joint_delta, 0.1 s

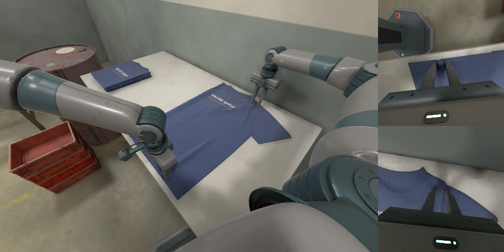R joints 95 79 -102 79 -88 83 -103, 522 -685 835, 0 0 -100, -97 -24 0, 29. L joints 106 1 -111 122 93 -64 41, 376 -69 835, 0 0 -100, 97 23 0, 30. Torso joints 618. Base. Head -28 47. Camera 124 -40 1343, 60 -32 -73, -47 -88 0

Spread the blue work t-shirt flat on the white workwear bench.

R498494499492502498498497 L499503498495501500492496 B500500500
